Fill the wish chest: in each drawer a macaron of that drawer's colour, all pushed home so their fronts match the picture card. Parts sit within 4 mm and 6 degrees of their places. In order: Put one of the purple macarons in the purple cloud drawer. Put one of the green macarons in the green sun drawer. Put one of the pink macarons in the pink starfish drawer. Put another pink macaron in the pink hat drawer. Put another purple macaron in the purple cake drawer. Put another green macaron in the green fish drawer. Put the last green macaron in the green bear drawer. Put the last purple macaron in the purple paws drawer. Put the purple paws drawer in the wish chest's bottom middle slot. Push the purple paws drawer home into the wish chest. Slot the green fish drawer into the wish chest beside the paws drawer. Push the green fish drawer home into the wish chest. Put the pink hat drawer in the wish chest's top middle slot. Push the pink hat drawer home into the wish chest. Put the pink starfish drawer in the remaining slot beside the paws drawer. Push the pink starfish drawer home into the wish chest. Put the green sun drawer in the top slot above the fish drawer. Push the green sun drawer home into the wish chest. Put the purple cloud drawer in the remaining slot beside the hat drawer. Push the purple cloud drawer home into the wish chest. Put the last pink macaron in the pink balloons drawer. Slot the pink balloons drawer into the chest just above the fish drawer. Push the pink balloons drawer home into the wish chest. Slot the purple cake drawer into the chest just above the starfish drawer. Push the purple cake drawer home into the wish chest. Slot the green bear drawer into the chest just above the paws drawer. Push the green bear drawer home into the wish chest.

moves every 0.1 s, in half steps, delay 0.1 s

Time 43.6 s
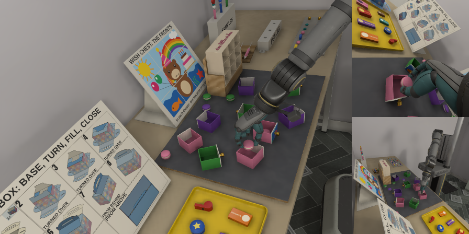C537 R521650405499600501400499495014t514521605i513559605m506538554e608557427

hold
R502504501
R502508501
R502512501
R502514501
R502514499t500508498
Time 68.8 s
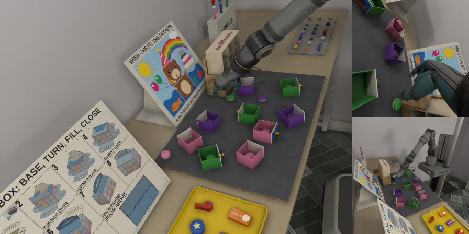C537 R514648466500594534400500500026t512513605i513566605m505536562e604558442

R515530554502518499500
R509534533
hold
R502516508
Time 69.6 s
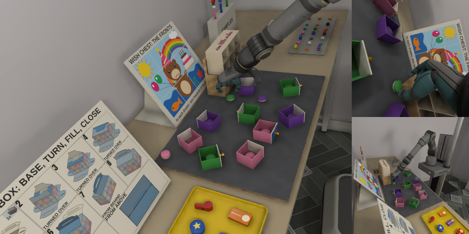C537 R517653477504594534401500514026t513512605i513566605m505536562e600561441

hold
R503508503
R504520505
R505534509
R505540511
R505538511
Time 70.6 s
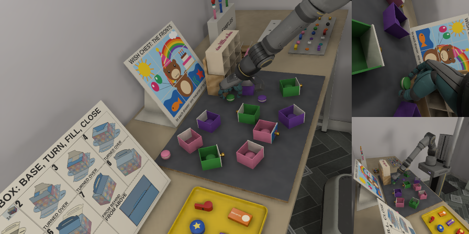C537 R519661479504594534401500514026t513512605i513566605m505536562e597565439

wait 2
R501500502t500505500i500495500
hold
Rt500505500
Rt500505500i500496500
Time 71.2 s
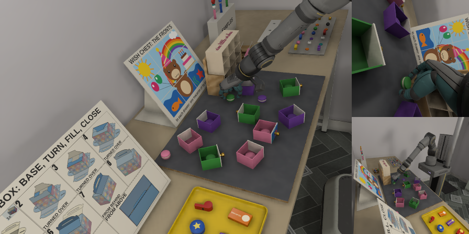C537 R519662479504594534401500514022t513515605i513563605m505536562e597565439

Rt500504500i500496500
Rt500504500i500496500
Rt500504500i500498500
Rt500503499i501497499
Rt500504499i501496499m500500498
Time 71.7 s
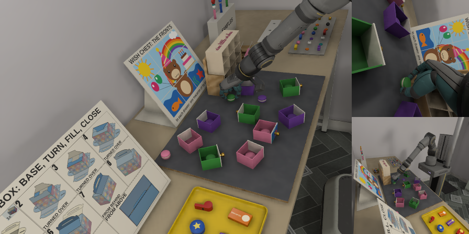C537 R519662479504594534401500514016t513520605i513559605m505536562e597565439

Rt500505499i501494499m500500497
hold
Rt500506499m500500497
Ri500495499m500500497
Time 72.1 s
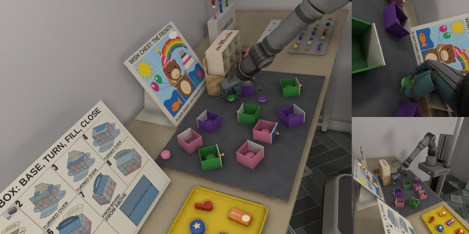C537 R519662479504594534401500514015t513520605i513558605m505536559e597565439

hold
Rm500500498
hold
Rm500501499
R499494498t501506499i501494499
R499482496m500501499
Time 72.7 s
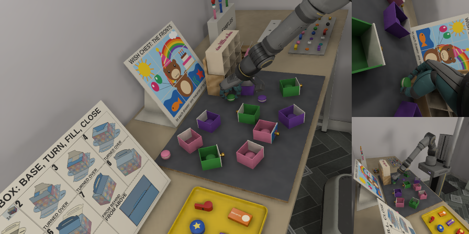C537 R519662479504594534401500514015t513520605i513558605m505537556e597565439

R499466490t501507499m500500499
R499448484
R501432473i500494499
R500418465498498501500
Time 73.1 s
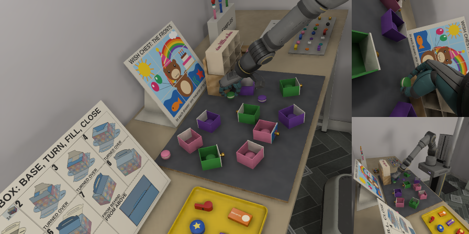C537 R518657477504594534401499514015t513521605i513558605m505537555e599563439

R507420450498490501500i500493499m500500499
R517434437496480499500
R530456423494470500500
R540474412494462500500
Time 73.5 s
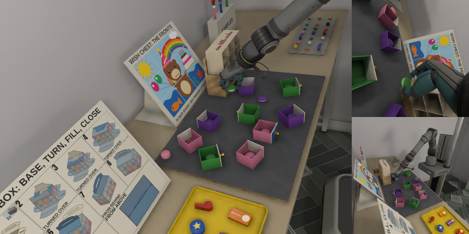C537 R520645470502594533400499508015t513521605i512558605m505537554e606556440

R543488409492458500500
R545494410491458498500
R541506424491464498500
R530520444494474500500
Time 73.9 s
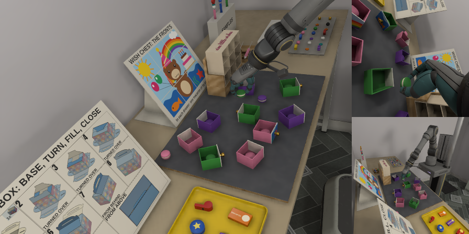C537 R526643456495595530401499486015t513521605i512558605m505537554e614550442

R519534465496484499500
R509540481
R504534493
hold
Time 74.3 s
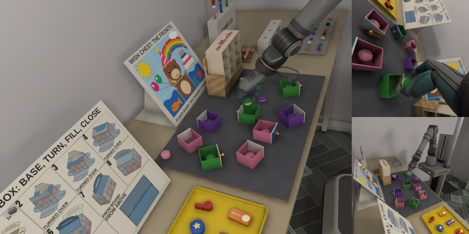C537 R529648450493596527403499477015t513521605i512558605m505537554e615549442

hold
hold
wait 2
R501504502t499507498
R501510502
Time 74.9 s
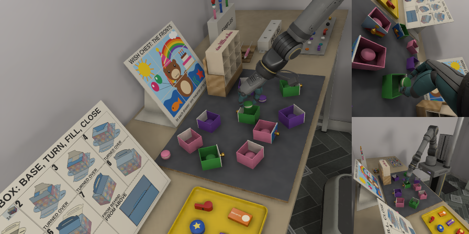C537 R529650449493596527403499477015t513521605i512558605m505537554e613550441

R501514502
R502516501500498500500
R502516501
R502516501
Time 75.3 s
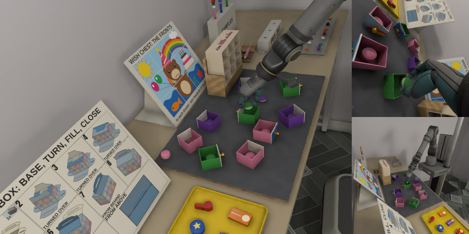C537 R529652450493596527403499477014t512521604i512558605m505537554e612551440

R501516502
R501514502
R501512504
R501508502
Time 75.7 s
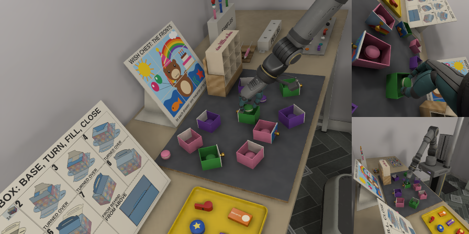C537 R529654450493596527403499476014t512521604i512558605m505537554e611552439

Rt501504499i501496499
Rt500501500i500499500
Rt500499500i500501500
Rt500498500i500502500
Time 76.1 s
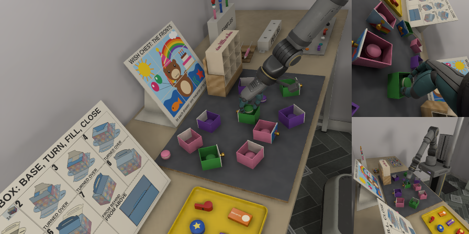C537 R529655450493596527403499476016t512520604i512559606m505537554e610552439

Rt500498500i500502500
Rt500498500i500502500
Ri500502500m500500502
Ri500501500m500499505
